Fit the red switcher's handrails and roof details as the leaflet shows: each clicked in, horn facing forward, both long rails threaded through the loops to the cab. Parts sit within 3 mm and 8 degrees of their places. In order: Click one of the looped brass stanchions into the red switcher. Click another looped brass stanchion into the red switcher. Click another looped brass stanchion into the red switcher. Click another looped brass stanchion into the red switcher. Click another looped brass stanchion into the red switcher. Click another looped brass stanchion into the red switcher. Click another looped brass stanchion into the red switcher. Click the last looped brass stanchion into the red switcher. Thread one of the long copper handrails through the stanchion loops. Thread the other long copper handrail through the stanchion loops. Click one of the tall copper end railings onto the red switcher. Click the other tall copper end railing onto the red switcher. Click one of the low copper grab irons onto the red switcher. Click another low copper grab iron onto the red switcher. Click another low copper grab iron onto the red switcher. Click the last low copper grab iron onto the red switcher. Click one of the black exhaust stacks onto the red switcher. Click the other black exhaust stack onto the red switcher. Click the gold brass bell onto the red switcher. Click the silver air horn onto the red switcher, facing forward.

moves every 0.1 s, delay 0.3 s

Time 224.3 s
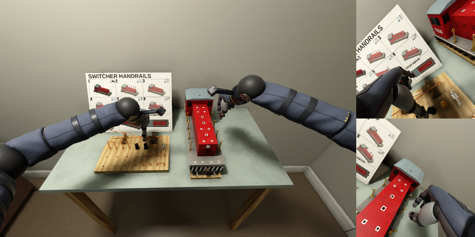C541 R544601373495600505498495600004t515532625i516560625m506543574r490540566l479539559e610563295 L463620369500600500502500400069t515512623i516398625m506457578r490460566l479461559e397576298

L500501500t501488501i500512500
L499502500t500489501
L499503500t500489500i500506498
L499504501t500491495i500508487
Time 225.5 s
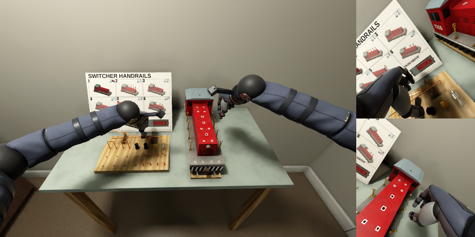C541 R544600373495600505498495600004t515532625i516560625m506543574r490540566l479539559e610563295 L462624370500600500502500400018t517477607i517432608m506456574r490460566l479461559e396577297

hold
Lt499504499i500504499m500500499r500500499l500500499
Lt500501500i500501500m501500500r500499500l501500500
Lt500498500m500500501r500500501
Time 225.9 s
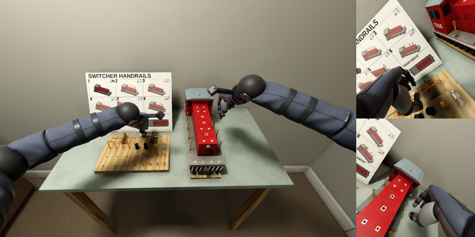C541 R544600373495600505498495600004t515532625i516560625m506543574r490540566l479539559e610563295 L462625370500600500502500400008t517470607i518438608m506456574r490460566l479461559e396577297

Lm500500501r500500501l500500501
Lt500499499i500501499
Lt500498500i500500499
hold
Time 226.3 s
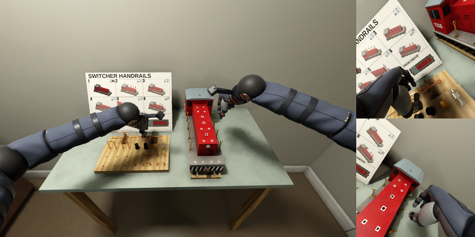C541 R544600373495600505498495600004t515532625i516560625m506543574r490540566l479539559e610563295 L462625370500600500502500400007t517469607i518439608m506457574r490460566l479461559e396577297

Li500499500
Lt501502503i499496507
Lt501511513i497482516
Lt502531517i496467516
Lt498535513i499467508
Lt498528504i500476500
Lt497515499i501489498
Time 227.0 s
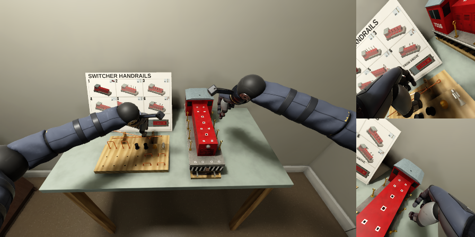C541 R544600373495600505498495600004t515532625i516560625m506543574r490540566l479539559e610563295 L462625370500600500502500400028t519481620i515418624m506457575r490460566l479461560e396577297

Lt498508498
hold
hold
hold
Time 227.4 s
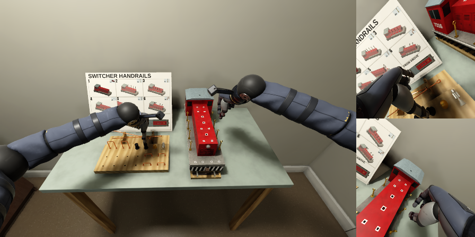C541 R544600373495600505498495600004t515532625i516560625m506543574r490540566l479539559e610563295 L462625370500600500502500400068t516509624i515395624m506457575r490460566l479461560e396577297

hold
Lt500497501i500502501
L503500500501499502500t500487502i500515502
L507500500503498504500t500484501i500517501
L511499499505497505500i500513500
L513499499507496506500t500491500i500511500
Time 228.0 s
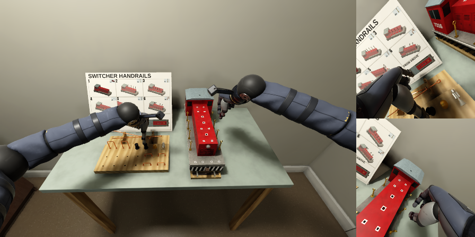C541 R544600373495600505498495600004t515532625i516560625m506543574r490540566l479539559e610563295 L462625370499600501503501400064t515508624i515400625m506457575r490460567l479461560e397577297

L516500499508496507500t500488500i500513500
L517500499508495508500t500486500i500512500
L518500499508494508500i500512500
L519499500509494509500t500491500i500512500
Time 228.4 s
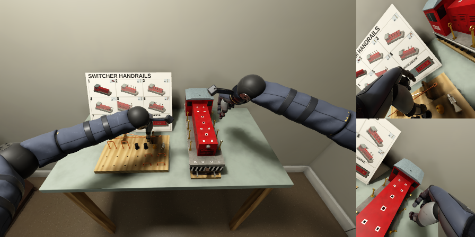C541 R544600373495600505498495600004t515532625i516560625m506543574r490540566l479539559e610563295 L467625370490599510508511401038t515491625i515419625m506457575r490460567l479461560e403579301

L518499499509495509500t500491500i500505500
L517499499508495508500t500490500i500505500e526500510
L513503499506496506500t500498499i500505499m500500499r500500499l500500499
L508506500504497504500t500498500i500503500m500500499l501500500
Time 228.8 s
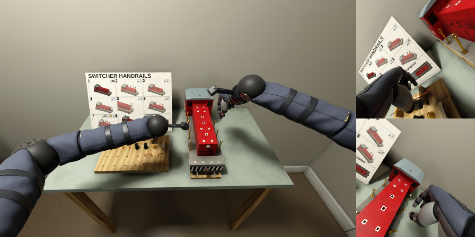C541 R544600373495600505498495600004t515532625i516560625m506543574r490540566l479539559e610563295 L474624370477595521514525404018t515478625i515433625m506457575r490460567l479461560e414581305

L503508500502498502500t500497499i500503499
L500508500t501492499i501505499m500500498r500500498l500499498
L499506499t500499500i500501500m500500501r500500501l499500500
Lt500497499i500503499m500500499r500500499l500500499
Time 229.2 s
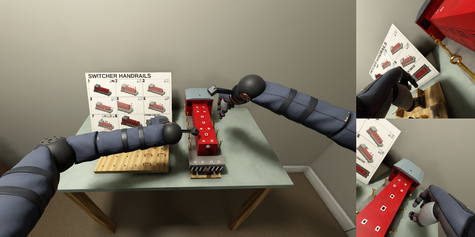C541 R544600373495600505498495600004t515532625i516560625m506543574r490540566l479539559e610563295 L478626370469592526517532407012t515473624i515436625m506457574r490460566l479461560e420582307

Lt499502501i499497501m500500502r500500501l500500501
hold
Ll500500501
Li500499500
hold
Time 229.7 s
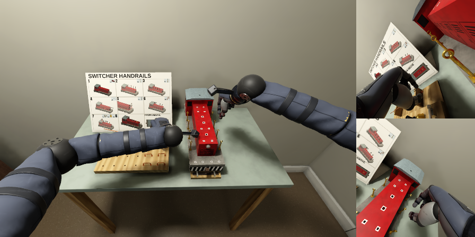C541 R544600373495600505498495600004t515532625i516560625m506543574r490540566l479539559e610563295 L478628370469592526517532407008t515470624i515437625m506457574r490460565l479461559e421583307

hold
L499500501499501497500
L498501501499502494500
L498501501498502493500
L498501501498502493500
L498501501498502493500
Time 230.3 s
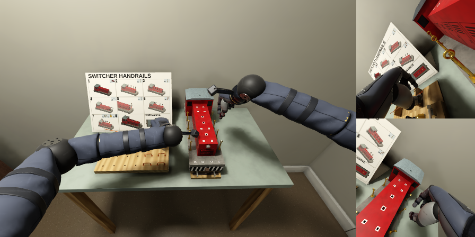C541 R544600373495600505498495600004t515532625i516560625m506543574r490540566l479539559e610563295 L478628370472593525517531406010t515471625i515436625m506457575r490460566l479461560e418583306

L499502501498501494500
L499504500499501496500
L500505500
L500505500
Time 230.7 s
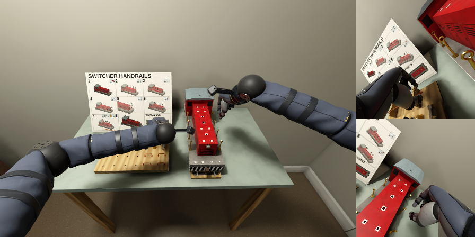C541 R544600373495600505498495600004t515532625i516560625m506543574r490540566l479539559e610563295 L477629371483596523517526405010t515471625i515436625m506457575r490460566l479461560e415584304

L500504500
hold
L500501500
hold
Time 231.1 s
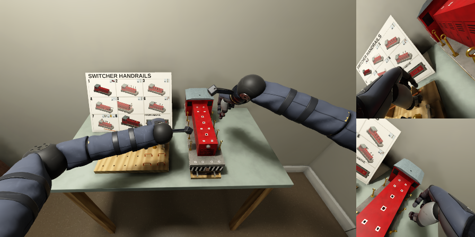C541 R544600373495600505498495600004t515532625i516560625m506543574r490540566l479539559e610563295 L477631371485596523517525405010t515471625i515436625m506457575r490460566l479461560e414585304

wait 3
Lt500494500i500504500
hold
Lt500494500i500505500
Lt500494500i500505500
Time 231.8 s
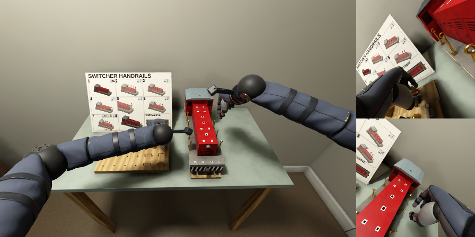C541 R544600373495600505498495600004t515532625i516560625m506543574r490540566l479539559e610563295 L477631371485596523517525405010t515471625i515436625m506457575r490460566l479461560e414585304

Lt500495500i501505500
Lt500494500i501505500
Lt500495500i501505500
Li500505500
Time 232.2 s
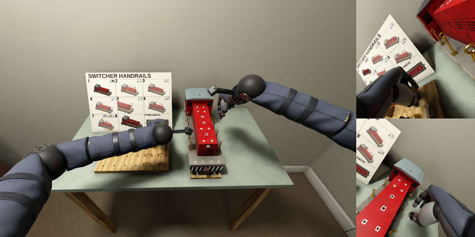C541 R544600373495600505498495600004t515532625i516560625m506543574r490540566l479539559e610563295 L477631371485596523517525405000t515463625i516442626m506457575r490460566l479461560e414585304

Lt500495498i500504498m500500499
L500501500t501494497i501505497m500500497r500500497l500500498
Lt501491498i501506498
Lm500500497r500500497l501500497
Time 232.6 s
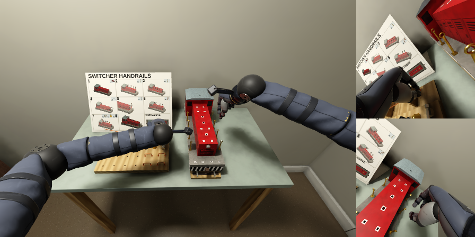C541 R544600373495600505498495600004t515532625i516560625m506543574r490540566l479539559e610563295 L477631371485596523517525405000t515459625i516446626m506457575r490460566l479461560e414585304

Lt501493498m500500497r500500497
Li501507498m500500497l501499498
Lm500500497r500499498l500499498
Li501508497m500500497r500499498
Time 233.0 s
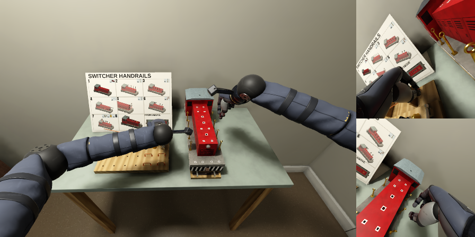C541 R544600373495600505498495600004t515532625i516560625m506543574r490540566l479539559e610563295 L477632371485596523517525405000t515457625i516446626m506457570r490460562l479461557e414585304

Lm500499498l500499498
L500499499r500499498
L500498499t501492498m500499499
L500497500m500500499
L500496500
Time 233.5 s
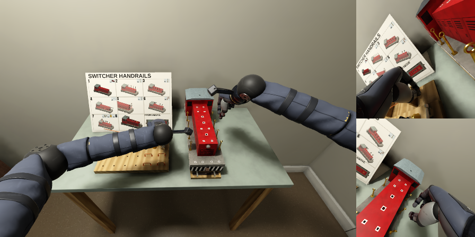C541 R544600373495600505498495600004t515532625i516560625m506543574r490540566l479539559e610563295 L477632371485596523517525405000t515458625i516447625m506456567r490459560l479459554e414585304

L500496500m500500499l500500499
L499494500e500494502
L499493500r499499499
L500493500499500500500
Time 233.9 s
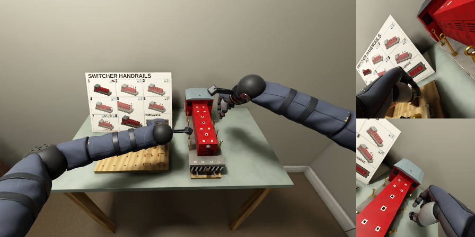C541 R544600373495600505498495600004t515532625i516560625m506543574r490540566l479539559e610563295 L478630371485596523517525405000t515457625i516447625m506456566r490458558l479459553e414585304

L500494500497500500500
L500491502495500500500
L500489502493500500500
L500487501493500500500
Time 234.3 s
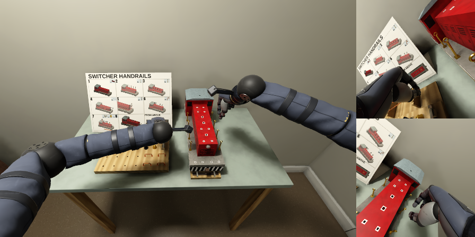C541 R544600373495600505498495600004t515532625i516560625m506543574r490540566l479539559e610563295 L477628371485596522517524404000t515457625i516447625m506455565r490458558l479459552e414583305

L500486501493500500500
L500487501493500499500
L500488501493500499500
L500491501495500500500
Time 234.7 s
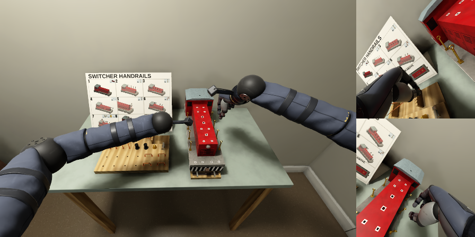C541 R544601373495600505498495600004t515532625i516560625m506543574r490540566l479539559e610563295 L477623371485598512517515403000t515457625i516447625m506455565r490458558l478459552e415579306

L500492501496500500500
L500495500
hold
hold
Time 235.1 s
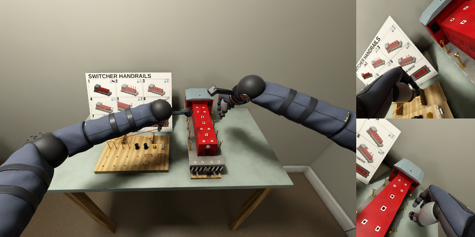C541 R544601373495600505498495600004t515532625i516560625m506543574r490540566l479539559e610563295 L477618371486599503517505402000t515457625i516447625m506455565r490458558l478459552e416576307

L500500499502500500500t501490496i502509497m500500499
L499499499505499500500t501489496i502510497m500500498r500500499l500500499
L498497499507498499500i502510496l500499499
L498496499508497498500r500499498e494500498
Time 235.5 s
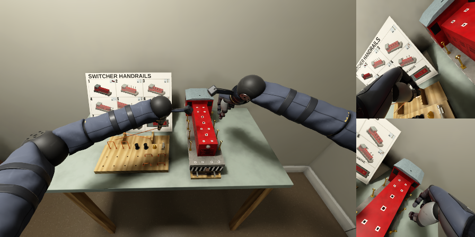C541 R544601373495600505498495600004t515532625i516560625m506543574r490540566l479539559e610563295 L477618371486599503517505402000t515457625i516447625m507455565r490458558l478459552e416576307

L498495498509496497500e493500497
L498494498511496497500
L497494497512496496500
L496494497512496495500
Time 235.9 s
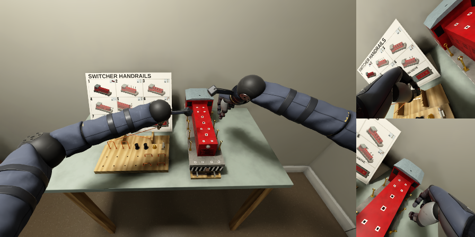C541 R544601373495600505498495600004t515532625i516560625m506543574r490540566l479539559e610563295 L477616371488598514522517404000t515456624i517447625m507455563r490457556l478458551e414577306

L496493497513495495500
L495492497514494495500
L496492497514494494500
L495492497514493494500
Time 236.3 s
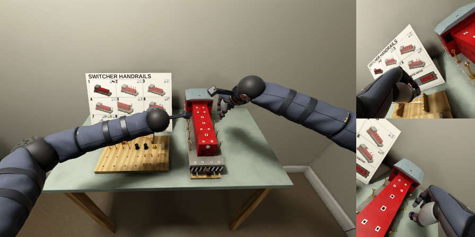C541 R544601373495600505498495600004t515532625i516560625m506543574r490540566l479539559e610563295 L476614371493595529528530409000t515456624i517447625m507455563r490457556l478458551e410580304

L494492497515492494500e497505497
L494492497515492494500
L495492498515492495500
L495494498514492495500
